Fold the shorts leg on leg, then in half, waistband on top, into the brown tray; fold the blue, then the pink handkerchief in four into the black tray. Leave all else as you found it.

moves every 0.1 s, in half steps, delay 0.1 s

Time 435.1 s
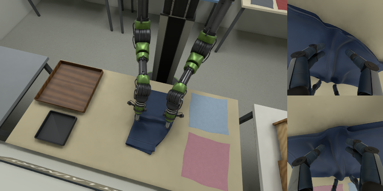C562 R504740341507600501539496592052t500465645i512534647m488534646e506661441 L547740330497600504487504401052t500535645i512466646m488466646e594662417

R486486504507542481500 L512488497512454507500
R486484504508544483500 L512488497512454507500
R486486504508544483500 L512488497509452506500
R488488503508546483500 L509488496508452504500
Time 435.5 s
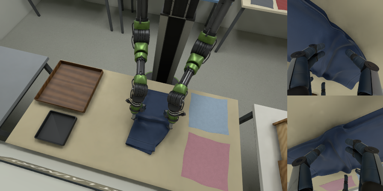C562 R502738342518598502558488580052t500465645i512534647m488534646e504661439 L549739329491599509512510401052t500535645i512466646m488466646e593661415

R486490504509546485500 L509490496508452504500
R486492504509546485500 L511494498507452503500
R486492504510546486500 L511496498506452501500
R486494504511546488500 L511498498504452499500
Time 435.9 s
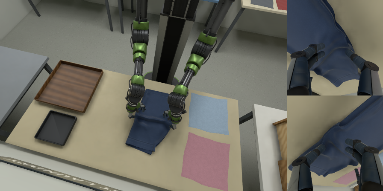C562 R500737342528596501575478562052t500465645i512534647m488534646e503660437 L550737328486598510538515409052t500535645i512466646m488466646e593660413

R485496503509546489500 L511498498504452499500
R486498504511546491500 L511500498503452498500
R488500503512546490500 L512502500502452496500
R488500503513546491500 L509502499501452494500
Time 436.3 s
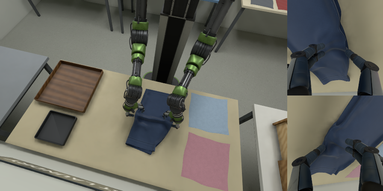C562 R497737342534594498587470539052t500465645i512534647m488534646e502658435 L552738328484598508562517423052t500535645i512466646m488466646e591658410

R488502503514546493500 L509502499500454493500
R486504504516546495500 L509504499501454490500
R488502503515542497500 L509506499502458489500
R491502504515538497500 L508504497501462487500
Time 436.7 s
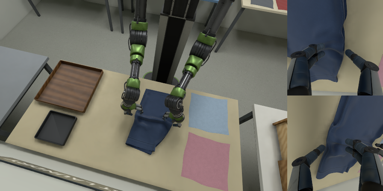C562 R495737342537593496592464512052t500465645i512534647m488534646e500656431 L553738327486599505580514442052t500535645i512466646m488466646e589657408

R493502504513530498500 L506504498502470489500
R495502503511522498500 L504500499501478490500
R498500504507514500500 L504500502501486494500
hold
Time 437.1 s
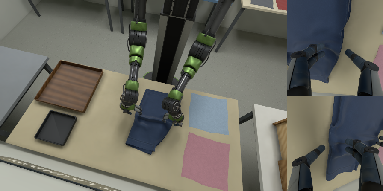C562 R494738343538593497592462494052t500465645i512534647m488534646e499654426 L554739326491600503589509456052t500535645i512466646m488466646e585653403

L502498503
hold
hold
hold
L499506503
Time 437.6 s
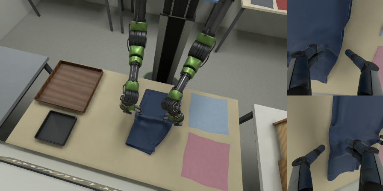C562 R494738343537593497592463492052t500465645i512534647m488534646e499653425 L554739327492600504590509458052t500535645i512466646m488466646e585652402

L499514503
L501522504
L501528504
L499534506
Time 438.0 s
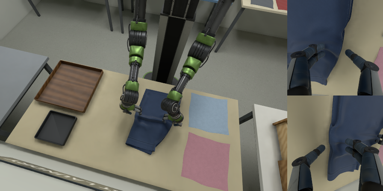C562 R494738343537593497592463492052t500465645i512534647m488534646e499653425 L554742327492600504590509458052t500535645i512466646m488466646e584652401

L500534507
L500530507
L500524507
hold
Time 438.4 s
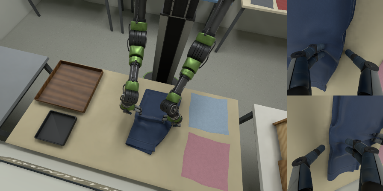C562 R494738343537593497592463492052t500465645i512534647m488534646e499653425 L554747327492600504590509458052t500535645i512466646m488466646e582649398

hold
hold
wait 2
L502500503
L502502503
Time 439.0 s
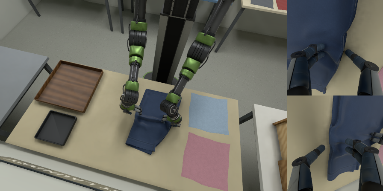C562 R494738343537593497592463492052t500465645i512534647m488534646e499653425 L554749328492600504590509458052t500535645i512466646m488466646e581648397

L501502502
L501502502m500499500
Lt500500501m500499501
L502502503
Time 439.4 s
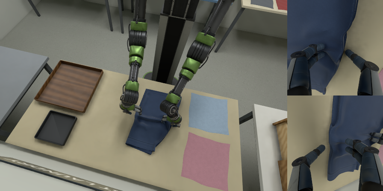C562 R494738343537593497592463492052t500465645i512534647m488534646e499653425 L554750327492600504590509458052t500535645i512466646m488466646e581648397

Lm500499501
hold
Lm500499500
hold
Lt500501500
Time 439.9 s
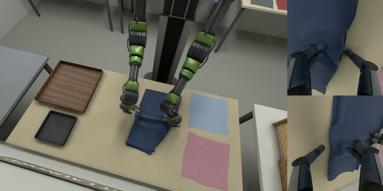C562 R494738343537593497592463492052t500465645i512534647m488534646e499653425 L554750327492600503590508458051t500535645i512466646m488466647e581647396

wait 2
L501502504t500495500i500505500m500505500
L499502506
L497500507m500505500
L496500508t500495500i500505500m500505500
L496500508t500495500i500505500m500506500
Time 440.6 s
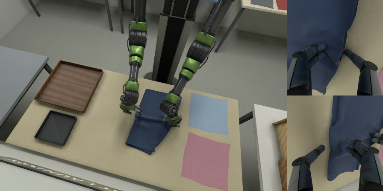C562 R494738343537593497592463492052t500465645i512534647m488534646e499653425 L553750328492600503590508458046t500533645i512469646m488470647e580647396

L496500508t500495500i500505500
L496500508t500495500i500505500m500506500
L496502508t500495500i500505500m500506500
L497502507t500495500i500505500m500506500
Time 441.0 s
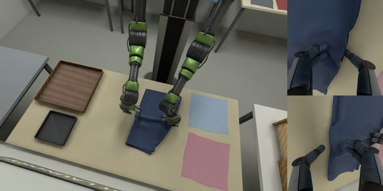C562 R494738343537593497592463492052t500465645i512534647m488534646e499653425 L552750328492600503590509458036t500528645i512474646m488475647e580647396

L497502507t500495500i500505500m500506500
L497500507t500495500i500505500m500506500
L496502508t500495500i500505500m500506500
L496502508t500495500i500505500m500506500
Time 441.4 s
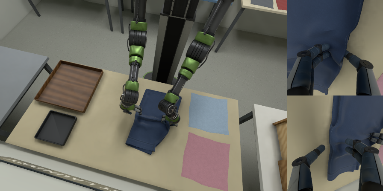C562 R494738343537593497592463492052t500465645i512534647m488534646e499653425 L551750329492600504590509458027t500523646i512478647m488480647e579647396

L496502508t500494500i500505500m500507499
L496502508t500494500i500505500m500507499
L496502508t500494500i500505500m500507500
Lt500497500i500506500m500506500
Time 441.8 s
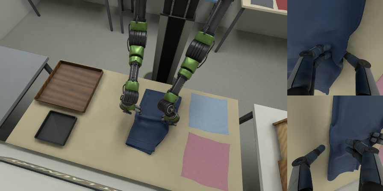C562 R494738343537593497592463492052t500465645i512534647m488534646e499653425 L550749329492600503590509458017t500518646i512483647m488485647e579646396

L499502506t500500499i500506500m500506500
Lt500500499i500506499m500508499
L502502506i500507499
Lt500499500m500508499
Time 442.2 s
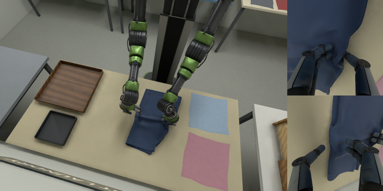C562 R494738343537593497592463492052t500465645i512534647m488534646e499653425 L550749329492600503590509458013t500519646i512486647m488490648e578646396

L503502505t500499500i500506500m500508499
Li500506500m500503499
Li500507499m500502498
Lt500494498i500506498m500508497
Lt500483493i500513493m500517493
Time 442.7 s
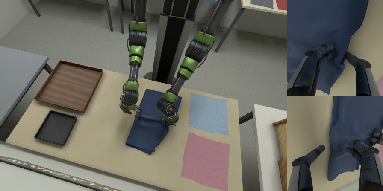C562 R494738343537593497592463492052t500465645i512534647m488534646e499653425 L549749329492600504590509458011t500520646i512490648m488492648e579646397

Lt500474487i500520489m500523488
Lt500473486i500520489m500523487
Lt500476487
Lt500477488m500520489
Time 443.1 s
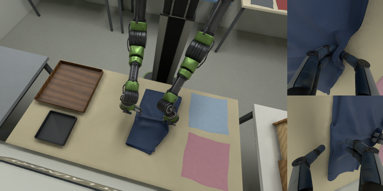C562 R494738343537593497592463492052t500465645i512534647m488534646e499653425 L550749329492600504590509458000t500514643i512498644m488499645e579646396

hold
R503500501499500503500
R506502501499500510500 L502498503502500503500
R511506502502500518500 L505496504503500508500
R514508503502500525500 L505494504504500514500
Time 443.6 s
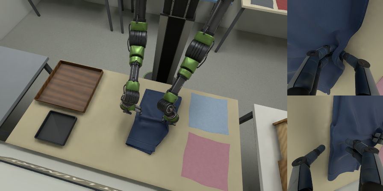C562 R494738343535594497593465492052t500465645i512534647m488534646e500653425 L549749329491600504590510458000t500514643i512498644m488499646e579647397

R517508503503500527500 L507494503505500518500
R517508503502500528500 L506492501506500520500
R517508503502500528500 L506490501505500523500
R517508503502500528500 L506490501505500523500
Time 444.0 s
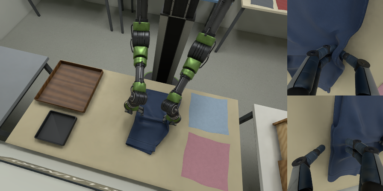C562 R496740343521598498597479491052t500465645i512534647m488534646e504653424 L550749330482598507589520459000t500514643i512498644m488499646e583650399

R514510503502500525500 L506490501505500523500
R510510501 L506492501505500518500
R506514501501500509500 L503492501504500514500
R502520503
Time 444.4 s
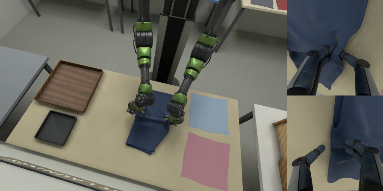C562 R498742343508600499599492491052t500465645i512534647m488534646e507651422 L550747329470595510586531459000t500513643i512498644m488499646e588653401

R499524503
R499526503
R499524503
R499520503
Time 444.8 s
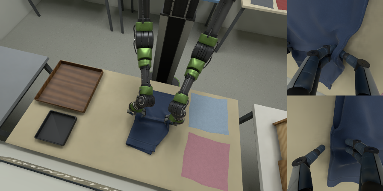C562 R498746343507600500599493491052t500465645i512534647m488534646e508649419 L550747329468594511585534460000t500513643i512498644m488499646e589653402

R501516504
hold
hold
Rm500500501
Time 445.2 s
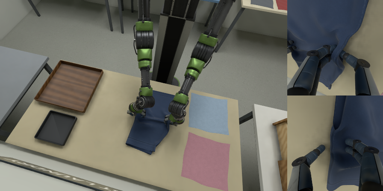C562 R498749343507600500599493491052t500465645i512534647m488534646e508646416 L550747329468594511585534460000t500513643i512498644m488499646e589653402

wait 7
R501500504
R501502504
R501504504
R501504504m500500499
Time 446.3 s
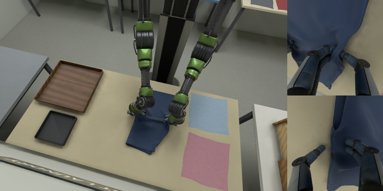C562 R498749343507600499599493491052t500465645i512534647m488534647e508646415 L550747329468594511585534460000t500513643i512498644m488499646e589653402

R499504503
hold
hold
hold
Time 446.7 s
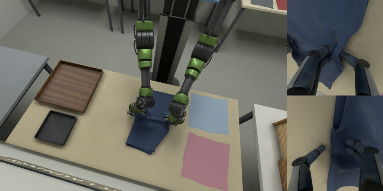C562 R498750343507600500599493491052t500466645i512534647m488534646e508644414 L550747330468594511585534460000t500513643i512498644m488499646e589653402

Rt500499501
hold
Rt500498501m500499501
hold
Ri500500499
Rt500501500i500498499m500497500
R502502503t500505500i500495500m500494500
hold
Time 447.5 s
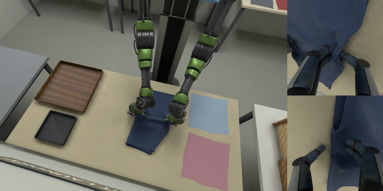C562 R498750343507600500599493491051t500466646i512534646m488534647e508644413 L550747329468594511585534460000t500513643i512498644m488499646e589653401

R507502503t500505500i500496501m500494500
Rt500505500i500495500m500494500
R508500504t500505500i500495500m500494500
R508500504t500505500i500495500m500494500
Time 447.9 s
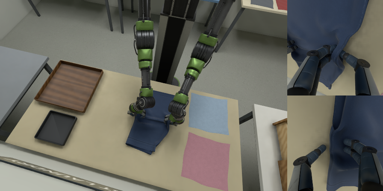C562 R499750343507600499599493491044t500468646i512529647m488529647e509644413 L550747329468594511585534460000t500513643i512498644m488499646e589653401

R506500506t500505500i500495500m500494500
R506500506t500505500i500495500m500494500
Rt500505500i500495500m500493500
R504500507t500505500i500495500m500493499
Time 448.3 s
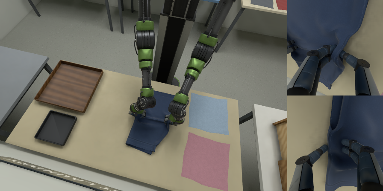C562 R500750343507600499599493492033t500474646i512524647m488524647e509644413 L550747329468594511585534460000t500513643i512498644m488499646e589653401

R503502505t500505500i500495500m500493499
R504502507t500505500i500494500m500493499
R504502507t500506500i500494500
R504502507t500506500i500494500m500494500
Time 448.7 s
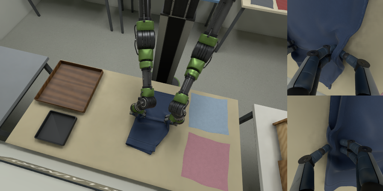C562 R501750343508600499599492492023t500479646i512520647m488519647e509644413 L550747329468594511585534460000t500513643i512498644m488499646e589653401

R503502505t500506500i500494500m500494500
R503502505t500506500i500494500m500494500
R502502506t500507499i500493499m500493499
Rt500507499i500493499m500493499
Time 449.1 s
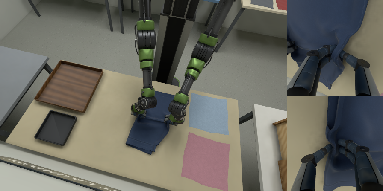C562 R502750342508600499599492492013t500485646i512515647m488515647e510643412 L550747329468594511585534460000t500513643i512498644m488499646e589653401

Rt500505499i500493499m500498499
R498500508t500510496i500492497m500492497
Rt500520490i500484493m500483493
R498502508t500528483i500477489m500476489
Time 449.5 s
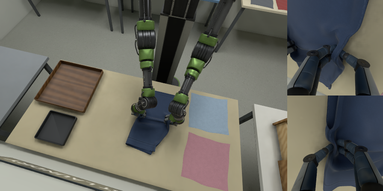C562 R502750342508600499599492492007t500489646i512512647m488513647e510643412 L550747329468594511585534460000t500513643i512498644m488499646e589653401

R500502507t500527484i500478489
Rt500525485
hold
hold
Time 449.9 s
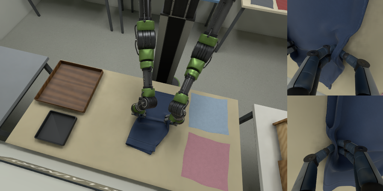C562 R502750342508600499599492492003t500492644i512511646m488512646e510643412 L550747329468594511585534460000t500513643i512498644m488499646e589653401

R498498508500500500500 L501494502
R498492508499500498500 L501490502
R497484509498500494500 L502482503
R497474509499500491500 L502474503
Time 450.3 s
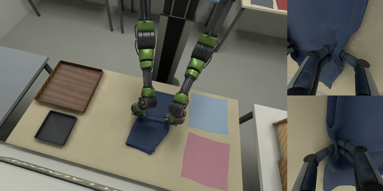C562 R502749342508600499599492492002t500492644i512510646m488512646e510644414 L550746329468594511585534460000t500513643i512498644m488499646e589654402

R496464508497500488500 L502466503
R494458506496500486500 L504464502
R494456506496500486500 L504462502
R496454505495500484500 L503460501
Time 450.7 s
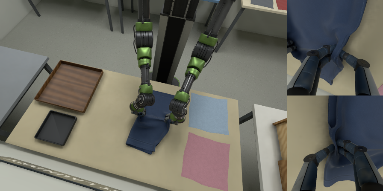C562 R502744343515599497599485492002t500492644i512510646m488512646e508651422 L550742330468594511585534460000t500513643i512498644m488499646e590655404

R496454505497500485500 L503460501
R495454503496502483500 L504460502
R495454503496502483500 L504460502
R495456503495500484500 L504460502
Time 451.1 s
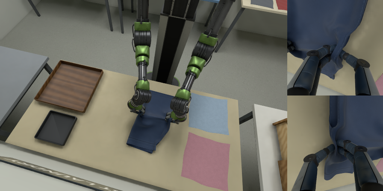C562 R501737343523597495597476492002t500492644i512510646m488512647e506655428 L551735330468594511585534460000t500513643i512498644m488499646e591656406

R495458503496500486500 L503462501
R495462503497500488500m500477489 L503466501
R498468504498500489500 L503472501
R497476502 L503480501
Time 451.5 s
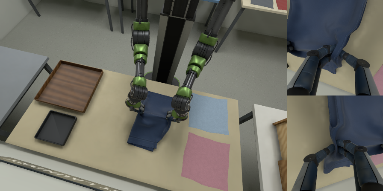C562 R501731343531595493595469493002t500492644i512510646m488512647e504657431 L551730330468594511585534460000t500513643i512498644m488499646e592657407

R498484504499500496500 L503486501
hold
hold
hold
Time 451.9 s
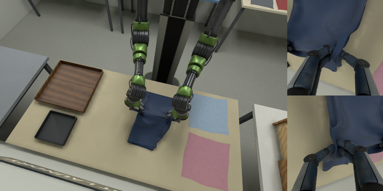C562 R501729343533594492594466493002t500492644i512510646m488512647e503657432 L551728329468594511585534460000t500513643i512498644m488499646e592657408

hold
R498492501 L504492502
R498484501 L504486502
R498474501 L503476501
R499466503 L501468502
R499456503 L501458502497500499500
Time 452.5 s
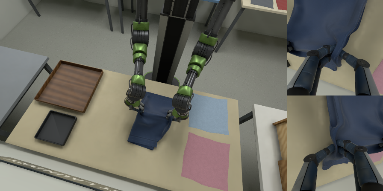C562 R501727343533594492594466493002t500492644i512510646m488512647e503657432 L551726329468594511585534460000t500513643i512498644m488499646e592658408

R499450503498500501500 L501450502
R499444503 L501446502
R499442503 L501442502
R499442503497500499500 L501442502498500501500
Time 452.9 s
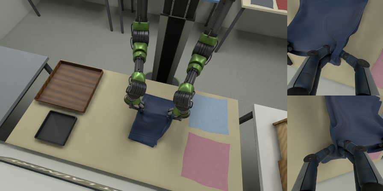C562 R501720343533594492594466493002t500492644i512510646m488512647e503658433 L551719329468594510585533459000t500513643i512498644m488499646e593658409

R500442500 L500442500
R498442501496502501500 L502442499496500501500
R499440498 L502442499
R497440499497500502500 L501442497496500501500
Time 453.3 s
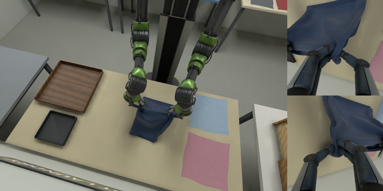C562 R501711343533594490594466494002t500492644i512510646m488512647e503658434 L551710329467594509585533459000t500513643i512498644m488499646e593658409

R499440498497500502500 L499442498496500501500
R498442497496500501500 L501442497496502501500
R498442497496500501500 L499442496496502501500
R497442495494500502500 L499442496494500502500
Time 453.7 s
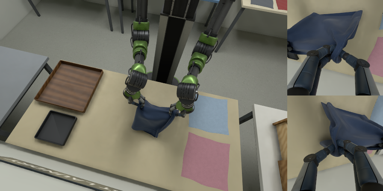C562 R501702342532594488594467494002t500492644i512510646m488512647e503658433 L550701329467594506585533458000t500513643i512498644m488499646e592658409

R497442495494500502500 L498442494494500502500
R497442492494500502500 L498442494494500502500
R497442492494500502500 L499442491494500502500
R496442491492500503500 L498442489494500502500
